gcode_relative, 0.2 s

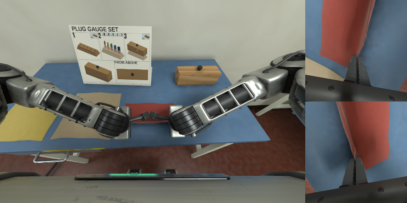R 311 -86 882, 40 0 -91, 91 2 40, 2. L 305 105 881, 40 0 -92, -92 -3 -40, 2. Base. Head 0 54. Camera 113 0 1316, 58 0 -81, 0 -100 0

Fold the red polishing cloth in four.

T1 G91 G1 X0.0 Y0.0 Z0.0 A0.0 B0.0 C0.0 S17.4
T2 G91 G1 X-0.4 Y-0.2 Z-0.2 A0.0 B-0.5 C0.0 S17.2
